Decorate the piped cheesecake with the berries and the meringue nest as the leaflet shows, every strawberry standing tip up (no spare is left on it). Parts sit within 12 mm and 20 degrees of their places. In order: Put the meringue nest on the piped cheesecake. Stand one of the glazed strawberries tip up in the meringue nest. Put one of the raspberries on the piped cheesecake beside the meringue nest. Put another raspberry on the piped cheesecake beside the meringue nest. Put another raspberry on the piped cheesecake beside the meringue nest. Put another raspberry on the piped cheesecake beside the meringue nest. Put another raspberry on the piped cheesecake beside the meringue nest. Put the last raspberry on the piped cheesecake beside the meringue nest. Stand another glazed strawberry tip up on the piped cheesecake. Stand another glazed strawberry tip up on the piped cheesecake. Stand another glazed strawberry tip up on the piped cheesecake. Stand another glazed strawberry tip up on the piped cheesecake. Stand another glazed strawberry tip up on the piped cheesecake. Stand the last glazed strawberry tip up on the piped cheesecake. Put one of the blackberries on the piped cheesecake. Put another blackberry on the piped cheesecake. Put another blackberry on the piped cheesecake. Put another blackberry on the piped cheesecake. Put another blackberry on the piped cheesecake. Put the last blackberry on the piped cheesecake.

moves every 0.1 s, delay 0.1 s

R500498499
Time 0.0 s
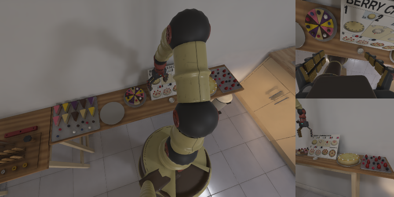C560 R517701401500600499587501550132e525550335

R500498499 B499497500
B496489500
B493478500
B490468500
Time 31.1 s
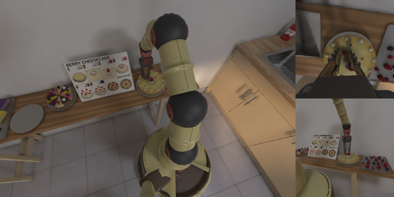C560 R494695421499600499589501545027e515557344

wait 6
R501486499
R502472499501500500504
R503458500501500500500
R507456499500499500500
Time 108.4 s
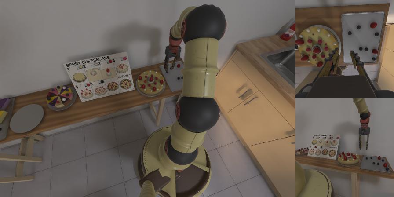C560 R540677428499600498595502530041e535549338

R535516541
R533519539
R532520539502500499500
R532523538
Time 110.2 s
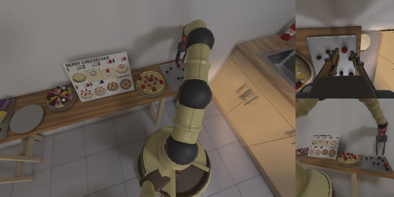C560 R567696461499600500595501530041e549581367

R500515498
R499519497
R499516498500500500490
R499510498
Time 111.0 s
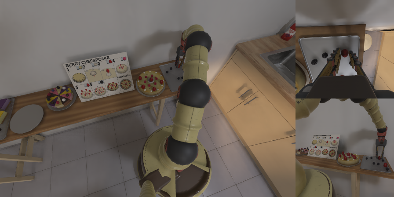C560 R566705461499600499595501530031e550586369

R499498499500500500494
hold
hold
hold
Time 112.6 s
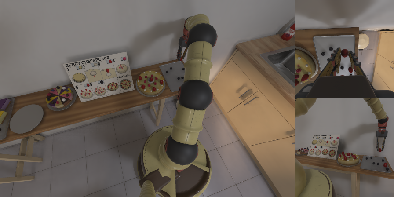C560 R566684461499600499595501530028e549575364

hold
R499498497
hold
hold
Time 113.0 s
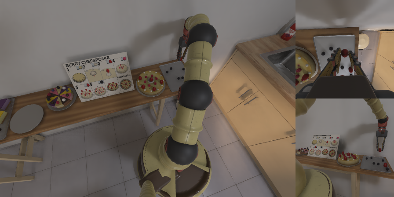C560 R566684460499600499595501530028e549575364

hold
hold
R489493492
R477489485
R465487476
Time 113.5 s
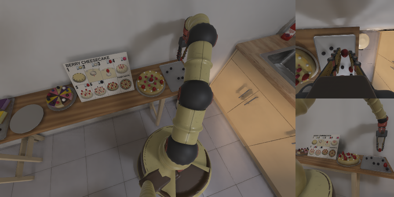C560 R565684459499600499595501530028e548574363

R458491470
R455495467
R456497468
R456501469
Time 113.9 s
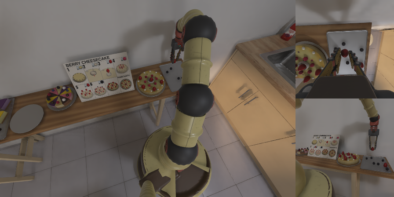C560 R549681449500600500595500530028e540563355

R456504470
R455504470
R456503471
R460506473
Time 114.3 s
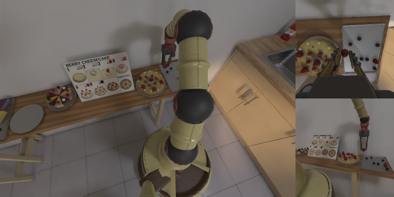C560 R531682437500600500595500530028e532556347

R468512478
R483519488
R496523496
R501519500
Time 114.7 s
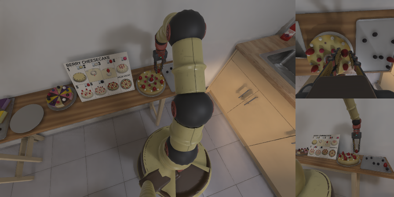C560 R518688429500600500595500530028e526555345

R501511500500500500514
R500504499501500500508
hold
hold
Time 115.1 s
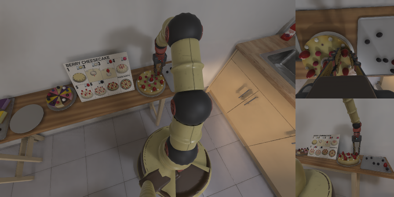C560 R518694428499600499595501530028e526558347

hold
hold
hold
hold
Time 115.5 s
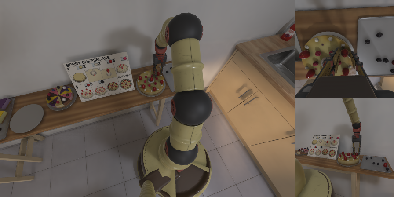C560 R518694429499600500595501530037e526558347

R500483498500500500504
R503468497
R513457498500501500500
R525458497500502500500
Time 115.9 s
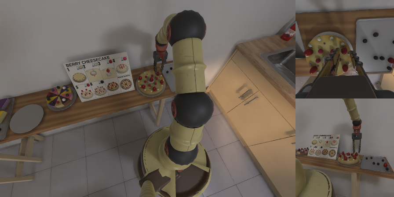C560 R519686428499600500595501530038e527555344

R539469500500503500500
R549484502500503500500
R555499502499504500500
R557508501500504499500
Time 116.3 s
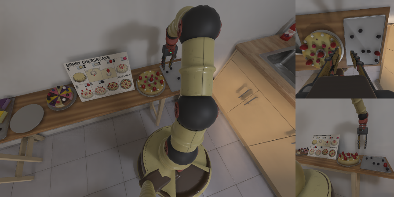C560 R536676429499600500596501526041e533550340

R557514498500503499500
R555515496500503499500
R552517495500503499500
R550521494500503499500
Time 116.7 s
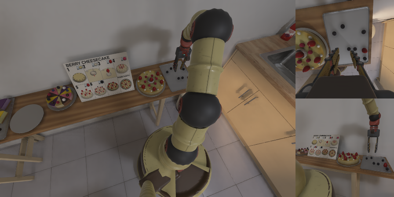C560 R559682429499600499598502521041e543553343

R549524495500503499500
R548526496501504499500
R539521498501503499500
R527515498500503499500
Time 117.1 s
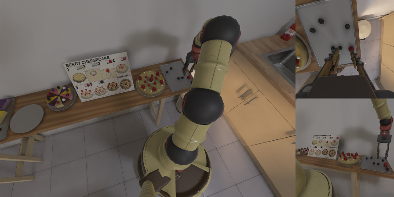C560 R579693428498600499599502516041e554560347

R513506499
hold
R499498498
hold
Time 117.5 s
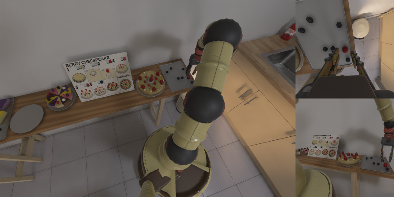C560 R584696428499600499599501515041e557563349

R500500498
R501507499
R501514498
R500517498
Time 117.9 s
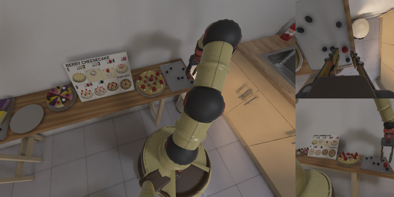C560 R585698428499600499599501515041e558564349

R500514499501500500491
R500509499
R500505498
R500501499
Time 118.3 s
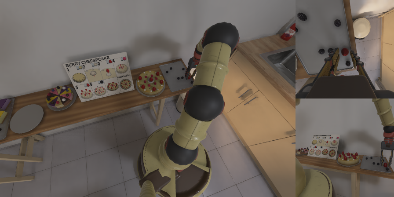C560 R585704427499600499599501515039e559567351

hold
hold
R500498499500500500493
hold
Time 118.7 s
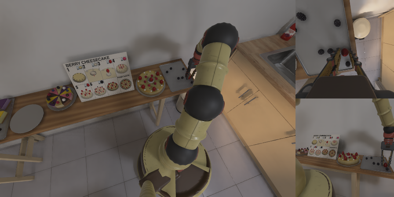C560 R585705428499600500599501515031e559567352

hold
hold
R499496498500499500495
R499486499500497500500
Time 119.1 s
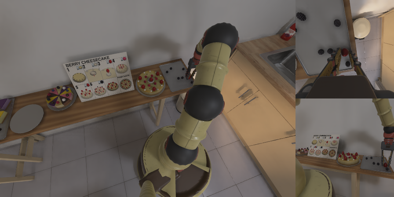C560 R585705428499600499599501515029e559568352

R499472499501495500500
R499458499501494500500
R500453498500493500500
R500460500499493500500
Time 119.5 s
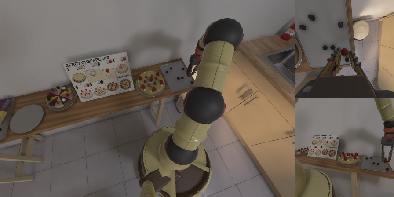C560 R584693428499600501598501522029e557562348

R500474500499494500500
R500487500
hold
hold
